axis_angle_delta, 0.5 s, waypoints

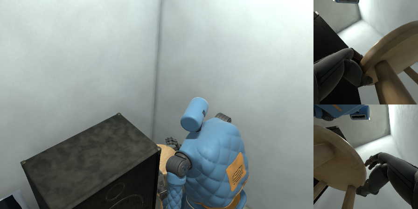R 537 -136 437, 57 82 7, -4 -6 100, 72, tips 17 2 124, 28 91 125, 6 91 125, -17 92 121. L 456 112 441, 94 -33 -12, -11 3 -99, 26, tips 16 -19 124, 25 -60 123, 6 -62 122, -14 -61 120. Camera -267 1078 2036, 48 -62 -63, -76 -65 6

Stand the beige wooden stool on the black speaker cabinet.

right position: 0.3 2.8 -0.5; rotation: -0.88 0.40 0.26 0.3; gripper: 7.3; thumb: 0.0 0.0 0.0; index: 0.0 0.0 0.0; middle: 0.0 0.0 0.0; ring: 0.0 0.0 0.0
left position: -0.1 -0.2 -0.1; rotation: 0.56 0.77 -0.31 0.6; gripper: 1.1; thumb: 0.4 -3.5 -1.0; index: -0.1 1.3 -0.5; middle: 0.0 0.1 0.0; ring: 0.0 0.3 -0.1
